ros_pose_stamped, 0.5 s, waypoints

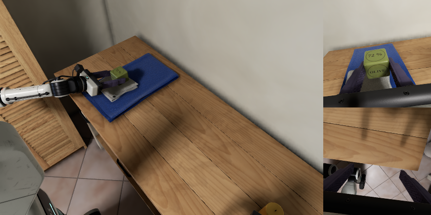R 407 -332 113, 0 0 -100, 0 -100 0, 128. L 591 421 116, 94 1 -35, 1 -100 0, 60. Camera 280 -288 813, 39 49 -78, 77 -64 -2
right_pose: {position: {x: 0.4068, y: -0.3317, z: 0.1130}, orientation: {x: -1.000, y: 0.000, z: 0.000, w: 0.001}}
right_gripper: {position: 0.1280}
left_pose: {position: {x: 0.5908, y: 0.4210, z: 0.1163}, orientation: {x: -0.823, y: -0.004, z: -0.568, w: 0.005}}
left_gripper: {position: 0.0600}

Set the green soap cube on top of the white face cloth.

left_pose: {position: {x: 0.5838, y: 0.4567, z: 0.0702}, orientation: {x: -0.822, y: -0.018, z: -0.569, w: 0.014}}
left_gripper: {position: 0.0509}
